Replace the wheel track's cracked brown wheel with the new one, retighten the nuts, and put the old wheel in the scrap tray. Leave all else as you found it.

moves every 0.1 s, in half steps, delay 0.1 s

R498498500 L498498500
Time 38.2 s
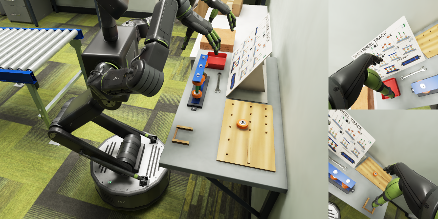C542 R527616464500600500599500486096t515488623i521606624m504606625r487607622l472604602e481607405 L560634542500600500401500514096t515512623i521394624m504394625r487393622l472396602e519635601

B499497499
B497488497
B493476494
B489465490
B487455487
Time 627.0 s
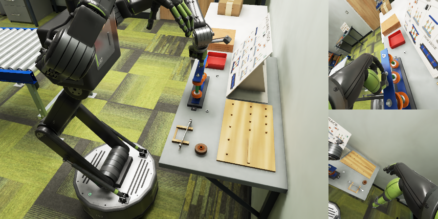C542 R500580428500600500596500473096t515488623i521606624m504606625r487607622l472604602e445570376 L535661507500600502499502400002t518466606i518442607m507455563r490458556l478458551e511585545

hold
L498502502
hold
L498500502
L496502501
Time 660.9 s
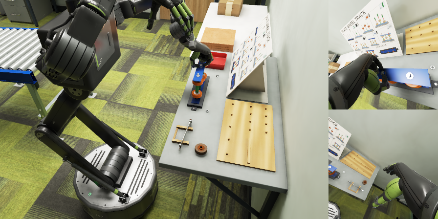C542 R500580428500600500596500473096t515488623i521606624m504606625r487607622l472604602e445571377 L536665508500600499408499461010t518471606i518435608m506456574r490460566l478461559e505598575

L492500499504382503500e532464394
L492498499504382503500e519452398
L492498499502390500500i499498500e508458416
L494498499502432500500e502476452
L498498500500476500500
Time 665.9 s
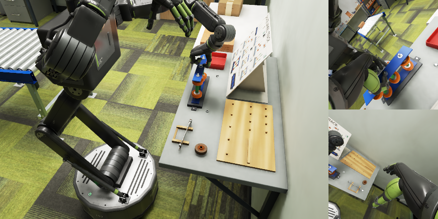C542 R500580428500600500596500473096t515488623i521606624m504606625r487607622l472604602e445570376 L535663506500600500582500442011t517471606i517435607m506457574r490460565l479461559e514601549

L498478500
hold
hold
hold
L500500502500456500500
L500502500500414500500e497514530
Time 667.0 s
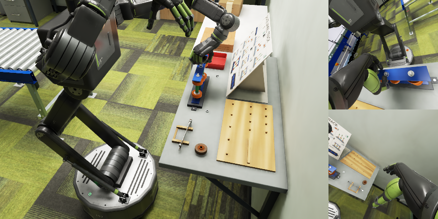C542 R500580428500600500596500473096t515488623i521606624m504606625r487607622l472604602e445570376 L536661506500600500596500528011t517471606i517435607m506456574r490460566l479461559e511600562

L500500502500394500500
L500500502498394498500
L502502502498396498500e449484575
L500500500498402498500
L498500500498406498500
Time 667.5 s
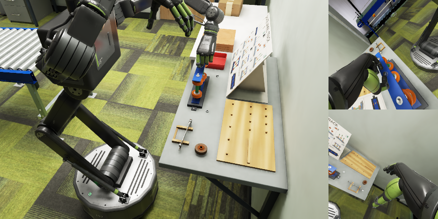C542 R500580428500600500596500473096t515488623i521606624m504606625r487607622l472604602e445570376 L537662507500600501530499595011t517471606i517435607m506456574r490460566l479461559e500599584

L498500500498418500500
L498500500498432500500e477466515
L498500502500438500500
L496500501500442500500e490470500
L496500501500442500500e495496503
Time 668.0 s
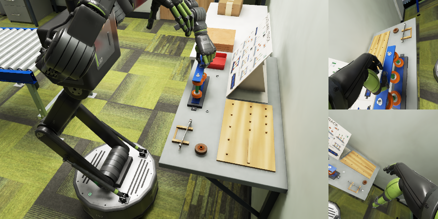C542 R500580428500600500596500473096t515488623i521606624m504606625r487607622l472604602e445570376 L537663507500600500459500591011t517471606i517435607m506456574r490460566l479461559e492591591

L496500501500440500500e501520506
L498500502500440498500e508534501
L500502500500454498500
L500508500t500499500i500501500e509522497
L500508498t500495500i500505500e504516503
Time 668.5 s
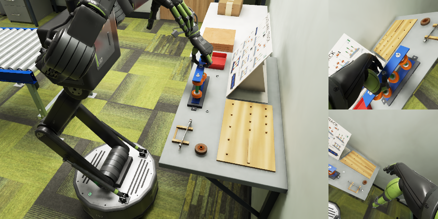C542 R500580428500600500596500473096t515488623i521606624m504606625r487607622l472604602e445570376 L536664508500600500420500560011t517471606i517435607m506456574r490460566l479461559e492594592

hold
L498498500500500500500i500505500
Lt500503500
L498498500t500501499i500501499
Lt501496498i501504498m500500497r500500497l500500498
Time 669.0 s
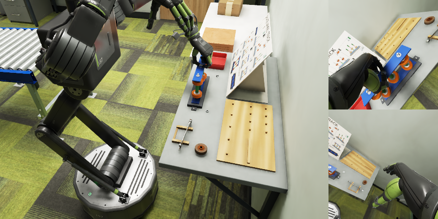C542 R500580428500600500596500473096t515488623i521606624m504606625r487607622l472604602e445570376 L537665508500600500419500558005t517468607i518440608m506456574r490460566l479461559e492596592

Lt501492497i501507497l501500497
Lt500498501i500502501m500500501r500500501l500500501
Lt500499500i500501500m500500502r500500502l500500501
Lt500496498i500503498m500500499r500499499l500500499
Lt501493496i501506496m500500497r500500497
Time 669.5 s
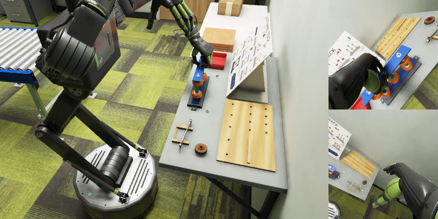C542 R500580428500600500596500473096t515488623i521606624m504606625r487607622l472604602e445570376 L537665507500600500419500558003t518467607i518442608m507457573r490460565l479461559e492596592

Lm500500497r500500497l501499497
L496498499500516500500t500493497i501507497m500500497r500500497l501499498
L496498497500542500500t500493497m500500497r500500497l501499498
L496498497500560500500m500500497l500500498
L496498497500566500500m500500497r500500497l500500498
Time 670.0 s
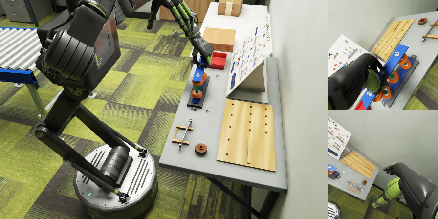C542 R500580428500600500596500473096t515488623i521606624m504606625r487607622l472604602e445570376 L537665507500600500428500569002t518466606i518442607m507456569r490459561l479460555e491596593

L499498496500566500500e506532503
L499498496500566498500m500500497r500499498l500499498e512550498
L499498496498570500500e518550489
L497498495500582500500e529546474
L497498495500592500500t501493497m500499499r499499499l500499499
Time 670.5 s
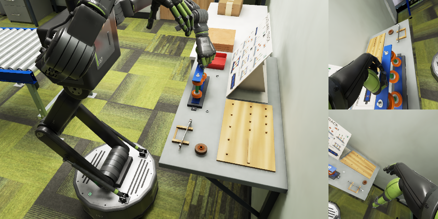C542 R500580429500600500596500473096t515488623i521606624m504606625r487607622l472604602e445570376 L537665507500600500481500598001t517466606i518443607m507456564r491459558l479459552e494605592

L495498495500600500500
L494498497500604500500
L492498497500606500500m500499499r500499499e552506419
L492498497500606498500e547498412
L492498499502606498500e541490409
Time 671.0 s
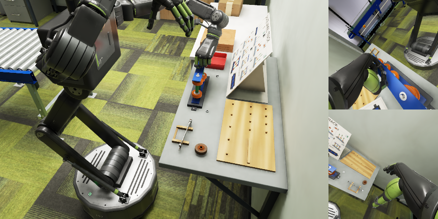C542 R500580428500600500596500473096t515488623i521606624m504606625r487607622l472604602e445570376 L536665506500600499567501574002t518466606i518443607m507455563r490458556l478458551e505611577

L492498499502606498500e535488410
L492498499502606498500e525488419
L492498501502606498500e521478424
L494498501502606498500e513460431
L493498503504600499500t500495498i501505497e507458444
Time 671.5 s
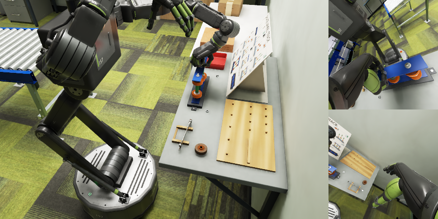C542 R500580428500600500596500473096t515488623i521606624m504606625r487607622l472604602e445570376 L535665506499600498599500486002t518466606i518443607m507455562r490457556l478458551e513608556

L495498503505562497500t499498499i500502499
L496498501502524498500t498501500i500499500
Lt498503500i500497500
L497500504t498505500i499495500
Lt499506501i499494500m500501505r500500503l501502502
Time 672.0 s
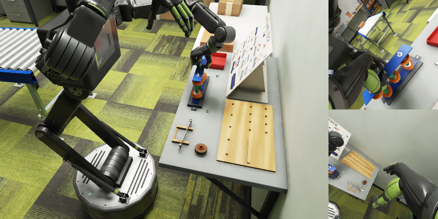C542 R500580428500600500596500473096t515488623i521606624m504606625r487607622l472604602e445570376 L535665506499600499581501442005t519468606i518441608m507455562r490457556l478458551e514602549

Lt499504500m500502507r500501504l500501503
Lt499500500m500501508r500502507l501502506
Lt500498500m500500506r500501504l500501505
L500490502t500498500m500500505r500499503l500500503
L498482502r500500502l500500502e499482496
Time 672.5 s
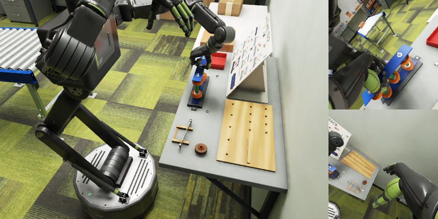C542 R500580428500600500596500473096t515488623i521606624m504606625r487607622l472604602e445570376 L535665506499600500582500442012t517472607i517435608m507456571r490459562l479461557e514602549

L497474504r500501503e497470495
L497470504e496472497
L498480502l500500501
hold
L498498500
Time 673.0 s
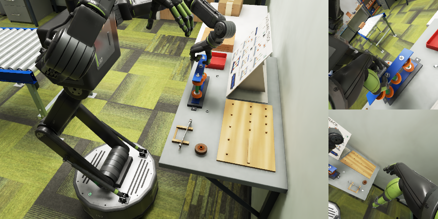C542 R500580428500600500596500473096t515488623i521606624m504606625r487607622l472604602e445570376 L535660507500600500582500442010t517471607i517435608m507457574r490460566l478461559e513597549

hold
hold
hold
hold
L501492508500458498500t500502500i500498500
L504486515500416498500e496508538
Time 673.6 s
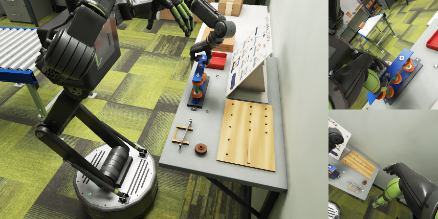C542 R500580428500600500596500473096t515488623i521606624m504606625r487607622l472604602e445570376 L534659507500600500583500445010t517471607i517435608m507457574r490460566l478460559e513597549

L507486517500400500500i500499500e489506553
L509488520500398500500e484500562
L514486527498398500500e478498573
L521486534498398500500e470502582
L531486544500398500500e464504583
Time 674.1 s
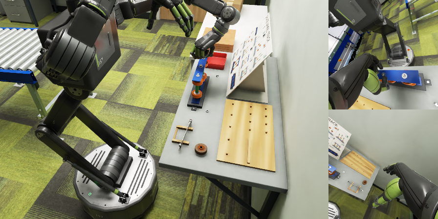C542 R500580428500600500596500473096t515488623i521606624m504606625r487607622l472604602e445570376 L538656512500600500594500535013t517473607i517433608m507457574r490460566l478460559e510597564

L542488552500400500500e459500578
L546494556498400500500e455500576
L544498554498398500500e452502573
L544504552498398500500e446504570
L545512550494400497500e449510563
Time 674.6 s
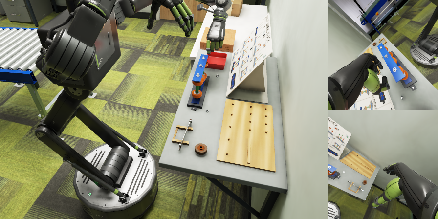C542 R500580428500600500596500473096t515488623i521606624m504606625r487607622l472604602e445570376 L550655526500600500526501597013t517473607i517433608m507457574r490460566l478460559e498598585

L545520546494400497500e449508554
L542528541494402497500
L535542532494418497500
L528558525494438497500e485528518
L516582513498466498500e501536504
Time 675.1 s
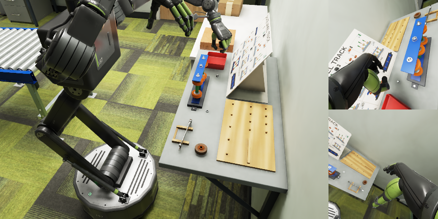C542 R500580429500600500596500473096t515488623i521606624m504606625r487607622l472604602e445570376 L562664537503600495444506583013t517473607i517433608m507457574r490460566l478460559e486600598

L508600501
L503604494
L501594494
L498578498500500498500
L496556497
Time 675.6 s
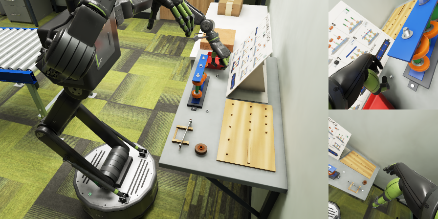C542 R500580428500600500596500473096t515488623i521606624m504606625r487607622l472604602e445570376 L564689538504600495436506577013t517473607i517433608m507457574r490460566l478460559e490610596

L496530497
hold
hold
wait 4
L496496497
hold
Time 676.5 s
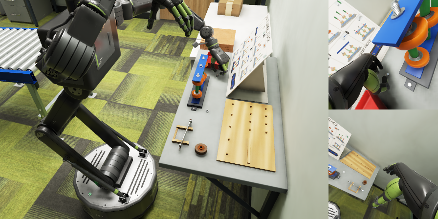C542 R500580428500600500596500473096t515488623i521606624m504606625r487607622l472604602e445570376 L564695538504600495436507577013t517473607i517433608m507457574r490460566l478460559e491614595

hold
L498496498
hold
L498498500
L496508501500506500500
L493516503500510500500
L494520501500508500500
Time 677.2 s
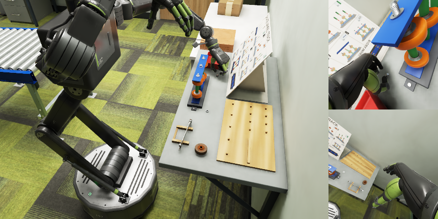C542 R500580428500600500596500473096t515488623i521606624m504606625r487607622l472604602e445570376 L564696538504600495438507578013t517473607i517433608m507457574r490460566l478460559e491615595

L496514501
L496506499
L496500499
L496498501
L493498505
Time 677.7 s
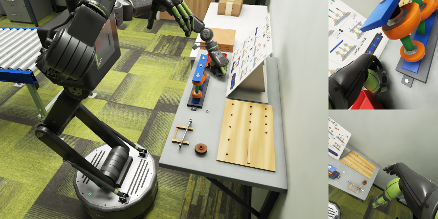C542 R500580428500600500596500473096t515488623i521606624m504606625r487607622l472604602e445570376 L563700538504600494441507580013t517473607i517433608m507457574r490460566l478460559e491617594

L491496507
L490496509
L491496507
L491496507
hold
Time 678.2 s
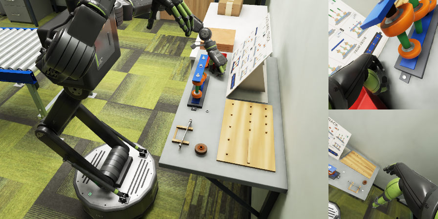C542 R500580429500600500596500473096t515488623i521606624m504606625r487607622l472604602e445570376 L562699540504600494441507580013t517473607i517433608m507457574r490460566l478460559e490617596

hold
L501492494
L505488493e507488493
L506484491
L506484491
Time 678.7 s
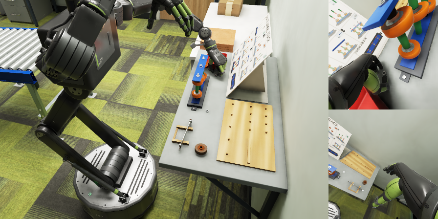C542 R500580429500600500596500473096t515488623i521606624m504606625r487607622l472604602e445570376 L562698540504600494441507580013t517473607i517433608m507457574r490460566l478460559e490616596

L501492494
hold
hold
hold
L498496498
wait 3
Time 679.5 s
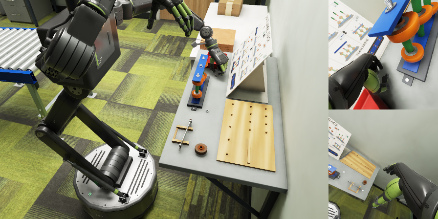C542 R500580428500600500596500473096t515488623i521606624m504606625r487607622l472604602e445570376 L563697539504600494441507580013t517473607i517433608m507457574r490460566l478460559e491615595

L496504499500490500500t500499500i500501500
L494512499500482500500
L496516499
L496516499500496500500
L498510500
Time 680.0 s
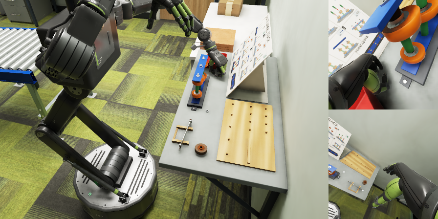C542 R500580428500600500596500473096t515488623i521606624m504606625r487607622l472604602e445570376 L562700539504600495434507575012t517472607i517434608m507457574r490460566l478460559e491614595

L498502500
L498498500500500498500
hold
hold
hold
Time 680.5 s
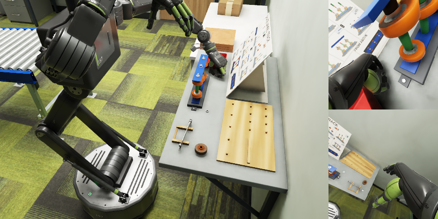C542 R500580428500600500596500473096t515488623i521606624m504606625r487607622l472604602e445570376 L562701539505600495434507575012t517472606i517434608m507457574r490460566l478460559e491615595

Lt500497500i500503500
Lt501495498i501505498m500500499r500500499
Lt501488495i502512495m500500497r500500497l501500498
Lt502482491i503516491
L498498498t501487494i502512494m500500497r500500497l501500497
L498500498t501491497i502508497m500500497r500500497
L498502498t500496498i501504498m500500497l501500498
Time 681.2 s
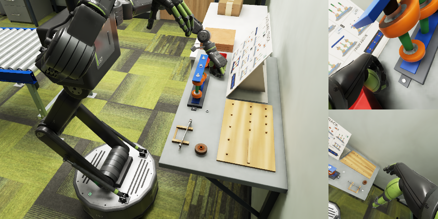C542 R500580428500600500596500473096t515488623i521606624m504606625r487607622l472604602e445570376 L562701539505600495434507575002t518465605i518440606m507456571r490460563l479460557e491615595

Lt500501500i500501500m500500497r500500497l500500498
L496502499t500502500i499500500m500500497l500500498
Lt500503501i500499501m500500497r500499498l500499498
Lt500500501i500501501m500500499l500499499
Lm500500502r500499501l500500501
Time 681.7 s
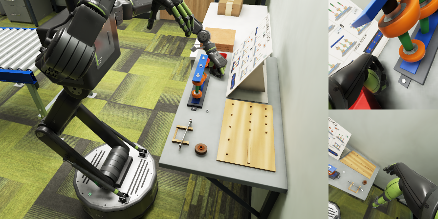C542 R500580428500600500596500473096t515488623i521606624m504606625r487607622l472604602e445570376 L562701539505600495434507575003t518466605i518440607m507456566r490460559l479460554e491615595

L498500500t500496500i500504499
Lt500495498i501505497m500499499r499499499l500500499
hold
Lt500495498i501505498m500500497r500499498
Lm500500497r500499498l500499498
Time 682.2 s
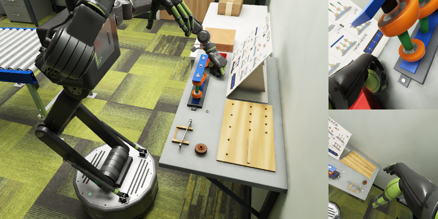C542 R500580428500600500596500473096t515488623i521606624m504606625r487607622l472604602e445570376 L562702539505600495434507575002t518465605i518441607m507456566r490458558l478460553e491616595

Lm500499498
Lr500499498
hold
hold
L498494498
L498488498
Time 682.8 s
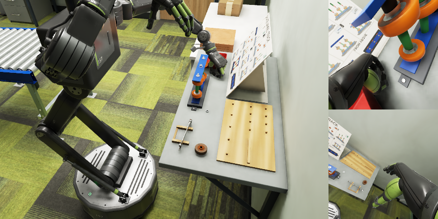C542 R500580428500600500596500473096t515488623i521606624m504606625r487607622l472604602e445570376 L562701539505600495434507575002t518465605i518441607m507455563r490457556l478459551e491616595

L498482498
L496478499
L496476499
L498476498
L498484498
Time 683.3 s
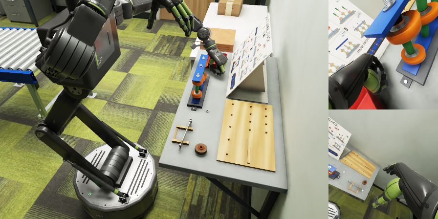C542 R500580428500600500596500473096t515488623i521606624m504606625r487607622l472604602e445570376 L562697539505600495434507575002t518465606i518441607m507455563r490457556l478459551e490614596

hold
hold
L498458498t501494498i501506498m500500499
L498420498
L498406498e486464512
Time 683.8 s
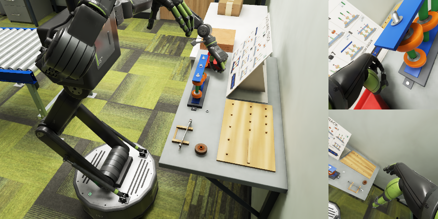C542 R500580428500600500596500473096t515488623i521606624m504606625r487607622l472604602e445570376 L563690539505600495434507575002t518465606i518441608m507455563r490457556l478459551e489612597

L498412498e486468510
L500412500e486476510
L498414502e486482510
L496410499e487476508
L487418492500498502500
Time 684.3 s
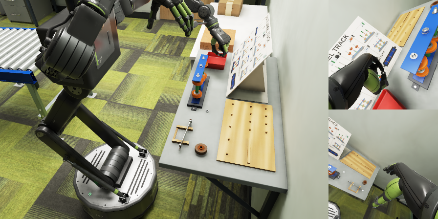C542 R500580429500600500596500473096t515488623i521606624m504606625r487607622l472604602e445570376 L563667539505600495434507575002t518465606i518441608m507455562r490457556l478459551e484604601

L469440477502488502500
L452464462504478503500
L439486453503472505500
L435498453503470505500
L440506456503472505500e502504500
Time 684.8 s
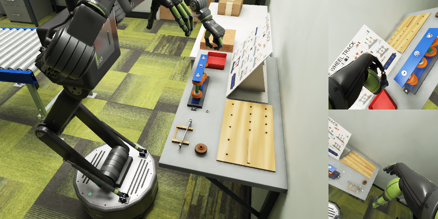C542 R500580428500600500596500473096t515488623i521606624m504606625r487607622l472604602e445570376 L552656531503600497422504563002t518465606i518442608m507455562r490457556l478459551e480600603

L447510463501476504500e507502495
L463518478502484502500e504502499
L477520492
L488514500
hold
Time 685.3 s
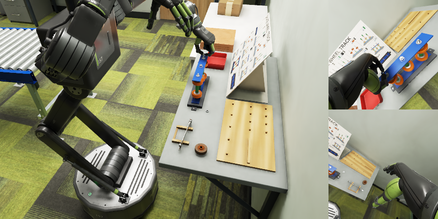C542 R500580428500600500596500473096t515488623i521606624m504606625r487607622l472604602e445570376 L542661525502600500414502550002t518465606i518442608m507455562r490457556l478459551e481600603

hold
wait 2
L496500497
L496500499
L496500501
L498500502
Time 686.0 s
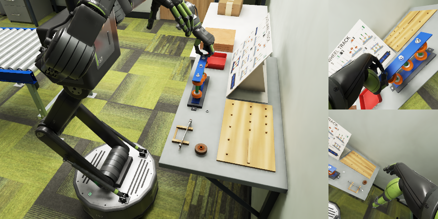C542 R500580428500600500596500473096t515488623i521606624m504606625r487607622l472604602e445570376 L541661526501600499414501551002t518465606i518442608m507455562r490457556l478459551e480601603

L498502500
L498502498
hold
L498500498
L498500500
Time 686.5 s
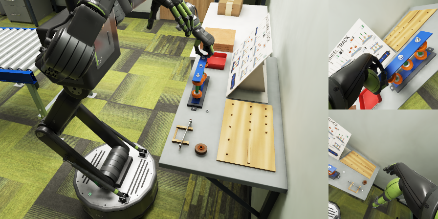C542 R500580428500600500596500473096t515488623i521606624m504606625r487607622l472604602e445570376 L541662526501600499414501551002t518465606i518442608m507455562r490457556l478459551e480601603

hold
L498500500
hold
hold
hold
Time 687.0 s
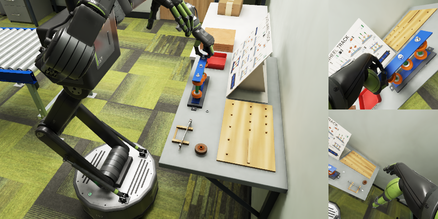C542 R500580428500600500596500473096t515488623i521606624m504606625r487607622l472604602e445570376 L541663526501600499414501551002t518465606i519442608m507455562r490457556l478459551e480601603

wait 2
Lt500497498i500503498
Lt500499500i500501500
Lt500502500i500498500
Lt500504500i500495500
Lt500507502i499493500m500501503r500501502l500500501
Lt499505501m500501506r500503503l500501504
Lt499502500r500502506l500501503
Lm499500506r500501504l501502505
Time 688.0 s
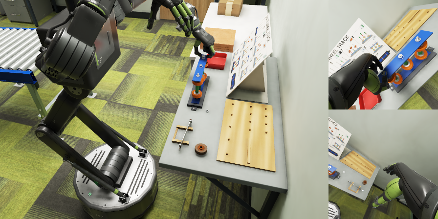C542 R500580428500600500596500473096t515488623i521606624m504606625r487607622l472604602e445570376 L542663526501600499414501551012t518472608i517435608m507456566r490459558l478459554e481601603

Li500500499m499500506l501500503
Lr500500502l500500503
L498498498500480500500m500500503r500500502l500500502
L498500500500446502500r500500502e523508483
L498500500502422502500i500501500r500500502
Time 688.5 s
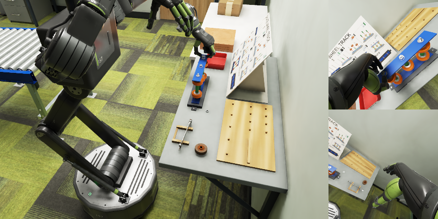C542 R500580429500600500596500473096t515488623i521606624m504606625r487607622l472604602e445570376 L541663526501600499409501541011t517472607i517434607m506456573r490460563l478460558e481601603

L498500500502404502500m500500501r500500502l501500501
L498498498500392500500r500500502
L494500497500388500500e577482413
L494500499502386500500
L494498499502386500500e564494405
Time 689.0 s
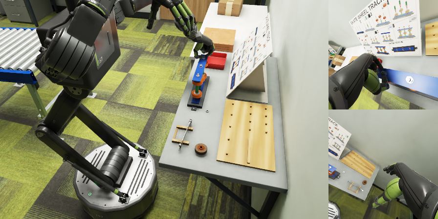C542 R500580428500600500596500473096t515488623i521606624m504606625r487607622l472604602e445570376 L541664526500600499413499450011t517472607i517435608m506456574r490460566l479460559e496600589

L492500499502386502500e552482407
L492498497502386502500e539462409
L494496497502392500500e528456413
L496496497502428500500e515470444
hold
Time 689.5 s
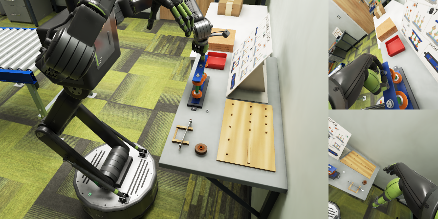C542 R500580428500600500596500473096t515488623i521606624m504606625r487607622l472604602e445570376 L540664525501600500496500400011t517472607i517435608m506456574r490460566l479460559e508593566

hold
hold
L498498502500500500500
Lt500495499i500504500
Li500505500
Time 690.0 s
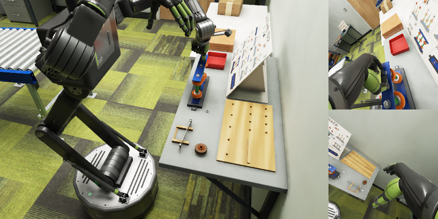C542 R500580428500600500596500473096t515488623i521606624m504606625r487607622l472604602e445570376 L540664525500600500501500400011t517471607i517435608m506456574r490460566l479460559e509591563

L498496500500506500500t500496500
L500496502500544500500i501505500
L501498504500588500500t500499500e479484541
L500498502500610500500t500498500
L500498502500616500500t500500499i500502499
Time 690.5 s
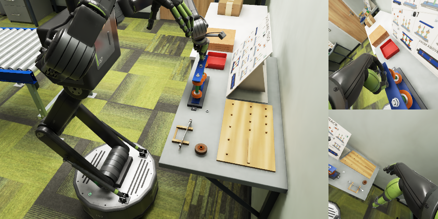C542 R500580428500600500596500473096t515488623i521606624m504606625r487607622l472604602e445570376 L541664526500600500459500409004t517467607i518441608m506456574r490460566l479460559e507590568

L500500500500616500500t501497498i501505497m500500497r500500497l500500498
L500500500500616500500t501494496i501507495
L500498500498612500500i501507496m500500497r500500497l501500497
L500498498498608500500t500493497i501508497m500500497r500500497
L500496498498598498500m500500497r500500497l501500498
